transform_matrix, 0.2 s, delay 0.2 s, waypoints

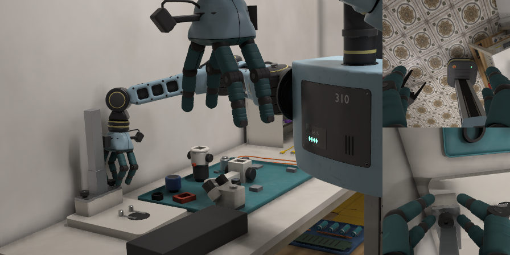R 313 -671 84, 13 6 -99, -36 93 1, 31, tips 18 -24 131, 19 23 131, -19 25 131, -19 -25 131. L 494 236 430, 0 0 -100, 0 -100 0, 112, tips 19 66 131, 19 -66 131, -19 -66 131, -19 66 131. Base. Camera 887 901 567, -45 -87 -20, -88 47 -5
right matrix: -0.926 -0.356 0.128 0.313 -0.352 0.934 0.056 -0.671 -0.140 0.006 -0.990 0.084; gripper: 0.031; thumb: 0.018 -0.024 0.131; index: 0.019 0.023 0.131; middle: -0.019 0.025 0.131; ring: -0.019 -0.025 0.131
left matrix: 1.000 0.000 -0.002 0.494 0.000 -1.000 0.001 0.236 -0.002 -0.001 -1.000 0.430; gripper: 0.112; thumb: 0.019 0.066 0.131; index: 0.019 -0.066 0.131; middle: -0.019 -0.066 0.131; ring: -0.019 0.066 0.131
base: 0.000 0.000 0.000

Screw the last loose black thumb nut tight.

right matrix: -0.737 -0.667 0.106 0.316 -0.661 0.745 0.093 -0.676 -0.141 -0.002 -0.990 0.084; gripper: 0.032; thumb: 0.019 -0.024 0.132; index: 0.019 0.024 0.131; middle: -0.019 0.024 0.131; ring: -0.019 -0.024 0.131
left matrix: 1.000 0.000 -0.001 0.494 0.000 -1.000 0.000 0.237 -0.001 0.000 -1.000 0.430
